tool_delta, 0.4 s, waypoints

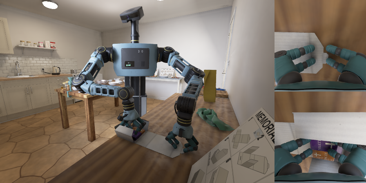R -19 357 592, 17 98 -11, -83 20 52, 38, tips 19 -28 112, 19 27 111, -19 26 111, -19 -28 112. L 199 383 500, -3 100 4, 85 4 -53, 23, tips 19 20 109, 19 -19 109, -19 -19 109, -19 22 109. Base. Camera 377, 0 21 98, 100 0 0

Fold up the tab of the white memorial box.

R500502507501500500506t500499500i500507505m500508505r500500500 L501494502501501500501t500500500i500500500m500499500r500492500 B500500500
